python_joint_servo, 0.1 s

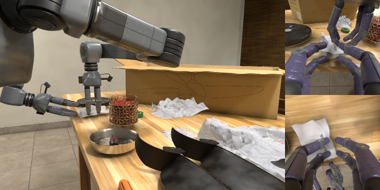R joints 67 41 -79 106 -108 91 25, 497 -51 36, 1 -1 -100, -79 -61 0, 12, tips 22 -16 176, 22 16 176, -22 20 177, -22 -15 176. L joints 11 74 -52 136 153 11 -5, 473 35 35, 62 -74 -28, -74 -66 11, 30, tips 22 25 176, 22 -24 176, -22 -26 176, -22 24 176. Torso joints 541. Camera -379 -660 296, 91 38 -18, 39 -92 0
right.servo_j([1.174, 0.719, -1.377, 1.849, -1.885, 1.589, 0.443])
right.gripper.move(0.012)
right.move_thumb(0.022, -0.016, 0.176)
right.move_index(0.022, 0.016, 0.176)
right.move_middle(-0.022, 0.020, 0.177)
right.move_ring(-0.022, -0.015, 0.176)
left.servo_j([0.195, 1.296, -0.916, 2.381, 2.669, 0.184, -0.085])
left.gripper.move(0.030)
left.move_thumb(0.022, 0.025, 0.176)
left.move_index(0.022, -0.024, 0.176)
left.move_middle(-0.022, -0.026, 0.176)
left.move_ring(-0.022, 0.024, 0.176)
torso.move(0.541)

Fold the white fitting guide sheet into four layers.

right.servo_j([1.188, 0.691, -1.372, 1.803, -1.862, 1.607, 0.403])
right.gripper.move(0.017)
right.move_thumb(0.022, -0.019, 0.176)
right.move_index(0.022, 0.019, 0.176)
right.move_middle(-0.022, 0.019, 0.176)
right.move_ring(-0.022, -0.019, 0.176)
left.servo_j([0.194, 1.295, -0.917, 2.376, 2.669, 0.182, -0.082])
left.gripper.move(0.029)
left.move_thumb(0.022, 0.024, 0.175)
left.move_middle(-0.022, -0.030, 0.177)
